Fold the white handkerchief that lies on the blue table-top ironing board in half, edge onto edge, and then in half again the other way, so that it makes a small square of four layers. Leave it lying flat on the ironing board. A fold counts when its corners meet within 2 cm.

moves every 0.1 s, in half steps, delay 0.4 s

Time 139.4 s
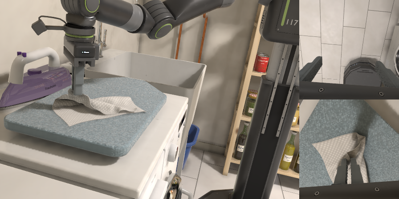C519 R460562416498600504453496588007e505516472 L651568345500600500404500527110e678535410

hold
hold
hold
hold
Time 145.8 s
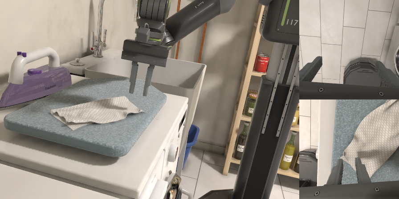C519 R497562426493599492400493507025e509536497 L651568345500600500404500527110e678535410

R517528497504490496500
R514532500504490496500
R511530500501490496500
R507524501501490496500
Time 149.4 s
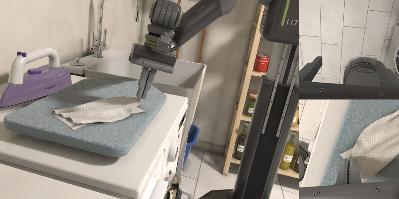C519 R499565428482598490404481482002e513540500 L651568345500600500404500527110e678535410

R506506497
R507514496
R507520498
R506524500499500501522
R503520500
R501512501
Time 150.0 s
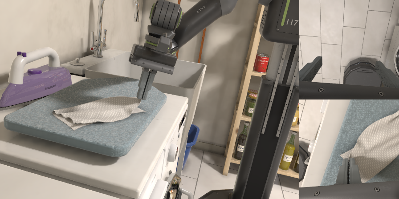C519 R500566427482598490404481482002e514542500 L651568345500600500404500527110e678535410

R501504501
hold
R504498501
hold
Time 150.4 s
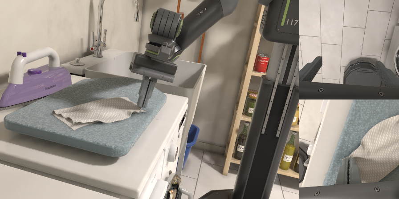C519 R500571427482598490404480482005e517544501 L651568345500600500404500527110e678535410

hold
hold
R500484500498514496500
R496470496498528493500
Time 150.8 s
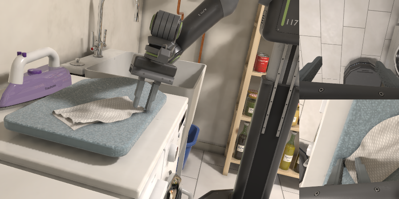C519 R500572427482598490404480482024e517545501 L651568345500600500404500527110e677535410

R487462488500532492500
R480458481498532490500
R468458470497532492500
R459466462498532493500
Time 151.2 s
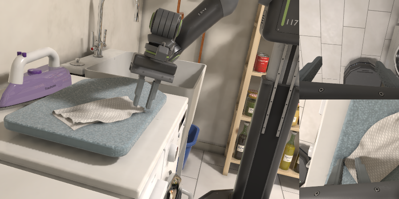C519 R500569426484598491402483493024e515543499 L651568345500600500404500527110e677535410

R454474456501532493500
R453480453501532493500
R452488452500534494500
R452492452500534494500
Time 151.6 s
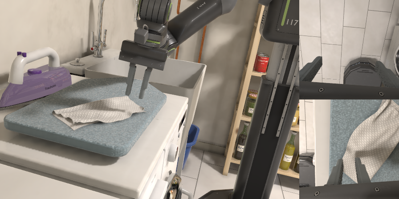C519 R492561420489599493402490517024e510535490 L651568345500600500404500527110e677535410

R452498452500532494500
R453502453500532494500
R456506459501532496500
R464510466501532496500
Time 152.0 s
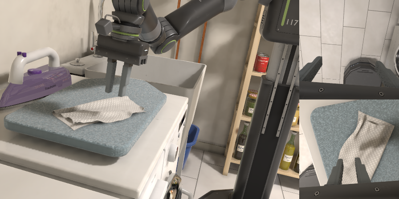C519 R481558409493600497409495542024e510527475 L651568345500600500404500527110e678535410

R477514475501534496500
R488516486503530497500
R497510497500518500500
R501500501499506501500
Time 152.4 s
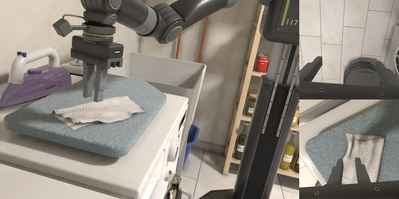C519 R470560399498600499423499563024e511515461 L651568345500600500404500527110e678535410

hold
hold
hold
hold
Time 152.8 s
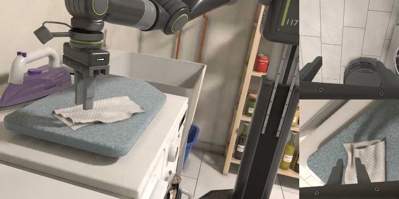C519 R468563397500600500433500574024e513510456 L651568345500600500404500527110e678535410

R507498504
R509496505
hold
hold
hold
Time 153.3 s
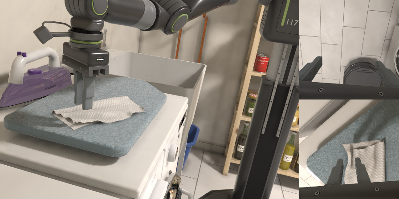C519 R468563397500600500433500574024e513511456 L651568345500600500404500527110e678535410

R503514503500504503495
R502530504502506504500
R503536506502508504500
R503530503500508506500
R504524504502508507500
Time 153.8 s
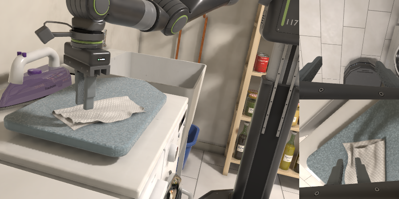C519 R469563397499600500433500574024e513512456 L651568345500600500404500527110e678535410

R504514504502506507500
R504504504500504503500
R504498504
hold
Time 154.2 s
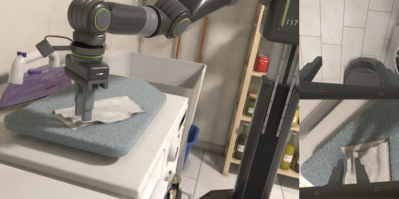C519 R468571397496600501438496578019e515514455 L651568345500600500404500527110e678535410

R504496504500500500491
hold
R504496504
hold
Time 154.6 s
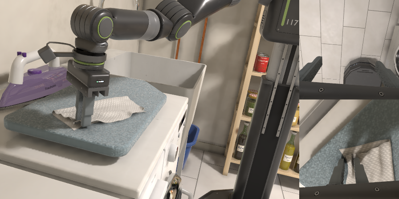C519 R468573397494600502440495580019e515514455 L651568345500600500404500527110e678535410

hold
hold
R504496504500500500495
R504496504500500500495
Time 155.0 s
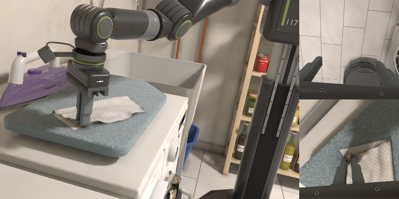C519 R468573397494600502440495580010e515514455 L651568345500600500404500527110e678535410

hold
hold
hold
hold
hold
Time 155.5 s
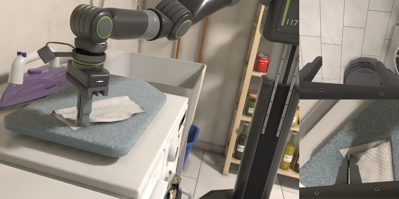C519 R468573397495600502440495580003e515514455 L651568345500600500404500527110e678535410

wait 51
R504486504
R504478504
R502472504
R500468503
R500472500
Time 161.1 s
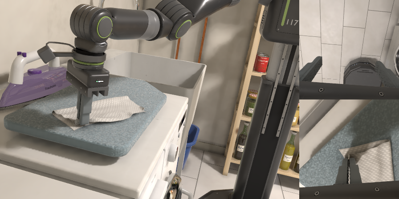C519 R468572397495600502440495580003e515514455 L651568345500600500404500527110e678535410

R499480499
hold
R503496503
hold
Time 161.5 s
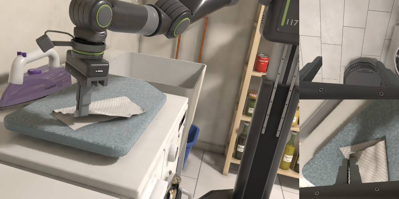C519 R467566397495600502440495580003e514512455 L651568345500600500404500527110e678535410

hold
hold
R507506498499500501500
R507516496497500503500
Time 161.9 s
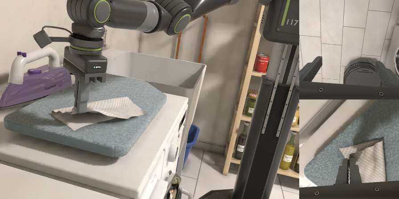C519 R467565396495600502440495580003e514510454 L651568345500600500404500527110e678535410

R507520496497500503500
R506522497497500503521
R504518498497500503500
R504512501
R507506504499500501500
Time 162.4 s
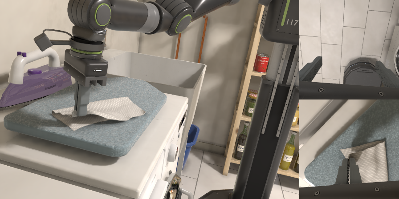C519 R467568395493600501440495580003e515511453 L651568345500600500404500527110e678535410

R507498504
hold
hold
hold
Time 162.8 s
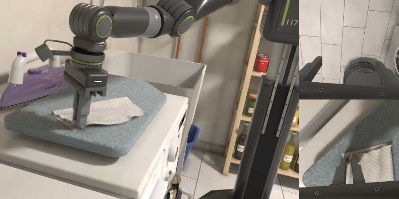C519 R467572394492600500440495580024e516512453 L651568345500600500404500527110e678535410

hold
R504490504499514499500
R504484504499530499524
R504476507497534500500
R507472510497534500500
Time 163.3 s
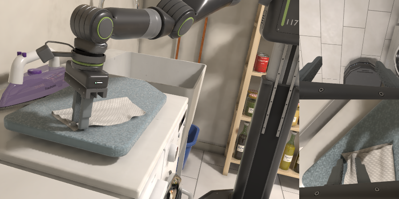C519 R467572394492600500440495580024e516512453 L651568345500600500404500527110e678535410

R507468513497534497500
R506466514497534497500
R506468517499534499500
R508470518499534499500
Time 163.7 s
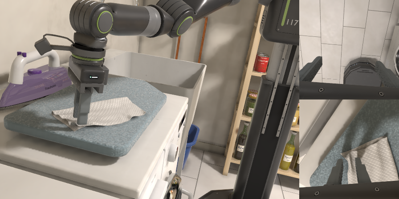C519 R467568394492600500461497592039e515512454 L651568345500600500404500527110e678535410

R509472522497534497500
R508474527498532496500
R509478528500532497500
R511482529499534499500
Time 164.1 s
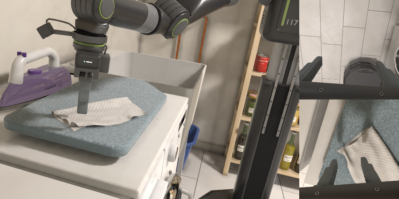C519 R468562397494600500486499599048e513514458 L651568345500600500404500527110e678535410

R512486531499534499500
R512488531500534497500
R512490534500534497500
R514492532500534497500
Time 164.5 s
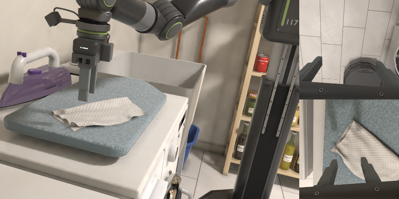C519 R470557403495600500512501599048e510517465 L651568345500600500404500527110e678535410

R516496532500534497500
R516498532499532499500
R516500529499532499500
R516500524500534497500
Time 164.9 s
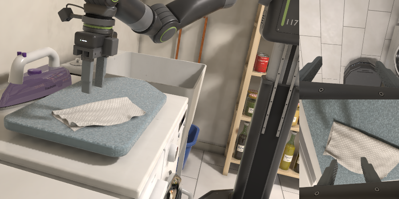C519 R472556409497600501538500592048e507520472 L651568345500600500404500527110e678535410

R513502518500534497500
R510502512500532497500
R509500508500520497500
R504498504500506500500
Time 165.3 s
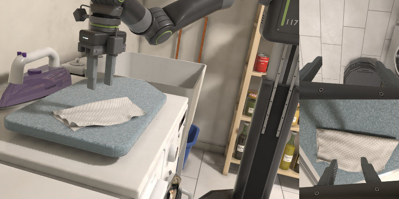C519 R475556415499600500561500580048e506523479 L651568345500600500404500527110e678535410

hold
hold
hold
hold
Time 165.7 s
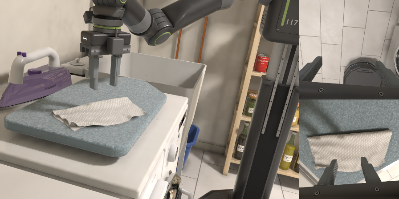C519 R476557417500600500572500569048e505523481 L651568345500600500404500527110e678535410

R503498500
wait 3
R520500505495510506478
R540502510489520509500
R556504517487524507500
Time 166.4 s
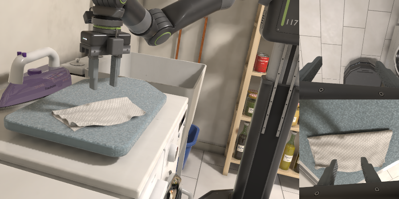C519 R476557416500600500572500569048e505523480 L651568345500600500404500527110e678535410

R567508519487526507500
R576516519490524505500
R578524519493524502500
R565536515496524499500
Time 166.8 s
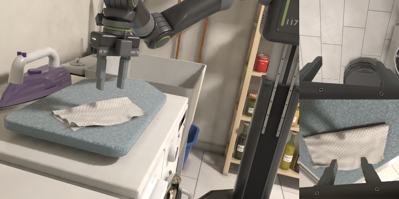C519 R483557418494600494580508560048e506528487 L651568345500600500404500527110e678535410

R546544513498524496500
R526544508501524493500
R511538503501524493500
R504528501504524493500
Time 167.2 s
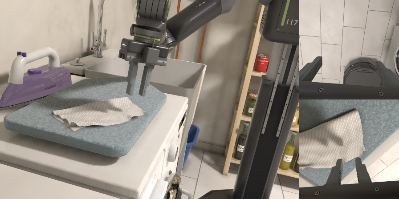C519 R499563421490599489589513543026e512538494 L651568345500600500404500527110e678535410

R503516503507522493500
R499506501504514496500
R496500502501504499492
R494496500
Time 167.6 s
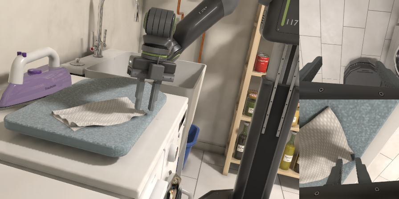C519 R502572422494600493597508525026e517543494 L650568345500600500404500527110e677535410

R494496500500500500484
R494498500
R494498500
R497496500499500501497
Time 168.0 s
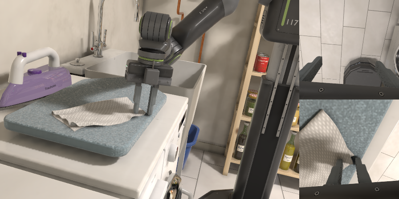C519 R501573422496600495598505519026e516542493 L651568345500600500404500527110e678535410

hold
hold
R501498501500500500495
hold
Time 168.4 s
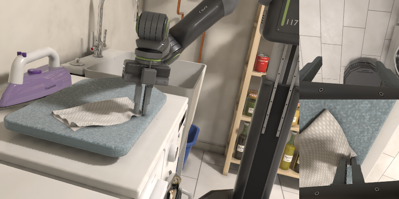C519 R500573422496600495598505519008e516542493 L651568345500600500404500527110e678535410

hold
hold
hold
hold
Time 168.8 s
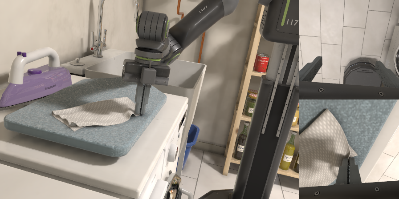C519 R499573422496600495598505519002e516542493 L651568345500600500404500527110e678535410

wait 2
R500488506499500507500
R497476509497500511500
R496470513496500513500
R498474517496500513500
R502494516496500513500
R506514511498500514522
R507522507498500514500
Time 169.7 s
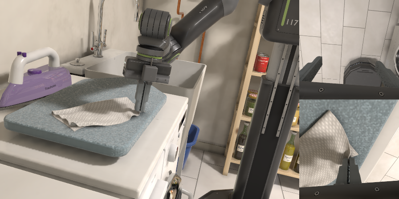C519 R499570423490599493598511519002e515541495 L651568345500600500404500527110e678535410

R506516503496500513500
R504508501
hold
hold
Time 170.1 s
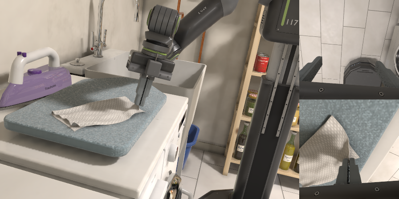C519 R499570425480598491596521519002e518545498 L651568345500600500404500527110e678535410

hold
hold
hold
R500480503503488500500
